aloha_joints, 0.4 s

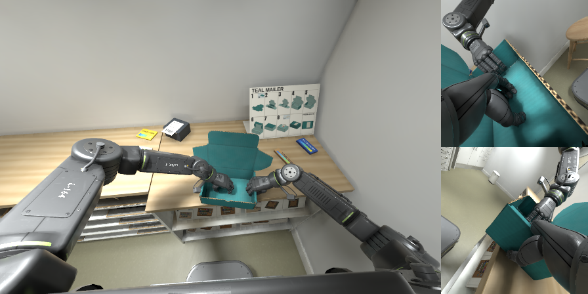R joints 15 45 -36 97 88 -62 -71, 406 -168 877, 2 16 -99, 5 99 16, 5, tips 13 33 103, 17 51 105, 3 50 105, -11 49 102, -23 50 92. L joints 77 19 -120 85 -66 24 128, 428 -28 874, 0 -1 -100, 12 99 -1, 40, tips 12 -16 104, 17 -71 105, 3 -68 105, -11 -68 102, -23 -70 92. Torso joints 842. Base. Head -3 48. Camera 127 -5 1511, 67 -3 -74, -5 -100 0
[1.341, 0.332, -2.095, 1.488, -1.159, 0.427, 2.233, 0.50, 0.012, -0.016, 0.104, 0.017, -0.071, 0.105, 0.003, -0.068, 0.105, -0.011, -0.068, 0.102, -0.023, -0.070, 0.092, 0.261, 0.788, -0.623, 1.691, 1.539, -1.085, -1.232, 0.06, 0.013, 0.033, 0.103, 0.017, 0.051, 0.105, 0.003, 0.050, 0.105, -0.011, 0.049, 0.102, -0.023, 0.050, 0.092, 0.842, 0.000, 0.000, 0.000, -0.052, 0.837]

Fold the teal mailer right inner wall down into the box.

[1.323, 0.331, -2.091, 1.469, -1.155, 0.435, 2.214, 0.54, 0.013, -0.012, 0.105, 0.017, -0.067, 0.105, 0.003, -0.067, 0.105, -0.011, -0.068, 0.102, -0.023, -0.070, 0.092, 0.263, 0.775, -0.628, 1.662, 1.541, -1.086, -1.248, 0.07, 0.013, 0.032, 0.103, 0.017, 0.053, 0.104, 0.003, 0.052, 0.104, -0.010, 0.050, 0.102, -0.023, 0.050, 0.092, 0.841, 0.000, 0.000, 0.000, -0.055, 0.837]
